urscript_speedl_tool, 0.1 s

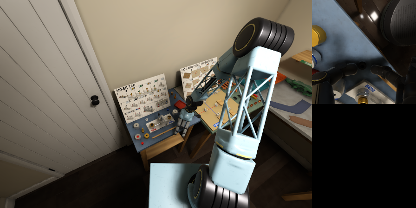R 212 895 543, -14 99 2, -30 -2 -95, 30, tips 0 -28 158, 30 121 160, 0 26 160, -30 124 157. Base. Camera 906, 0 77 64, 100 0 0

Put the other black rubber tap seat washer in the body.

speedl(in_tool([0.005, 0.000, 0.006, 0.00, 0.00, 0.00]), a=5)
rq_move(220)
set_thumb([0.000, 0.000, 0.000])
set_index([0.000, 0.000, 0.000])
set_middle([0.000, -0.010, 0.000])
set_ring([0.000, 0.000, 0.000])
set_base([0.000, 0.000, 0.00])
